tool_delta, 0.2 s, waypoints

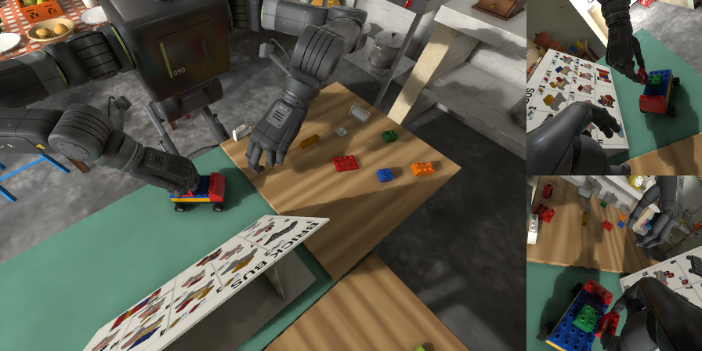R -185 487 288, 0 100 0, 100 0 0, 15, tips 15 26 124, 15 66 125, 6 45 63, -10 42 56, -22 42 51. L 8 429 329, 0 100 0, 69 0 72, 44, tips 15 -17 124, 24 -77 126, 6 -77 126, -10 -40 66, -22 -39 59. Base. Camera 592, 0 84 55, 100 1 0

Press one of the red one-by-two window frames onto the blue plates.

R500500500500500500485t502522493i504480493m500500500r500500500l501499501 L500500501500500500501t500500500i501499500m500500500r500500500l500500499 B500500500
